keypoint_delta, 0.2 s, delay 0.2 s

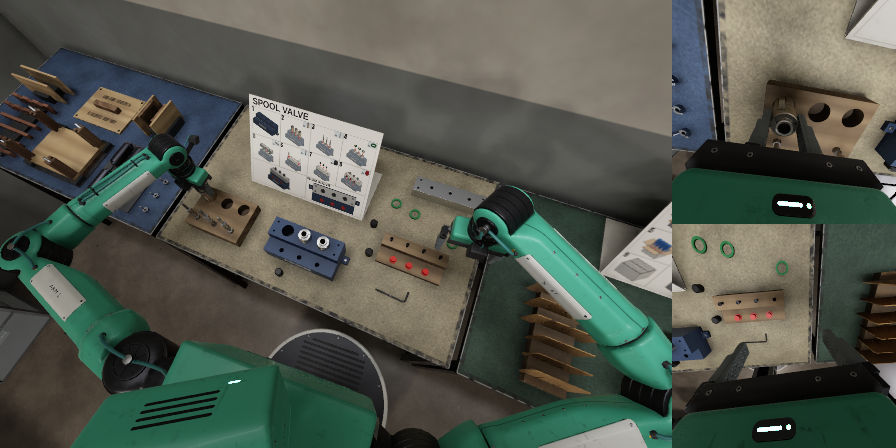R 251 709 228, 0 100 0, 95 0 -31, 110. L -484 853 498, 0 100 0, 92 0 -40, 36. Base. Camera 942, -6 92 39, 100 7 0

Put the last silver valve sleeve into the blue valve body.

R500500500500500500500500500 L500485501491500503509500495 B500500500
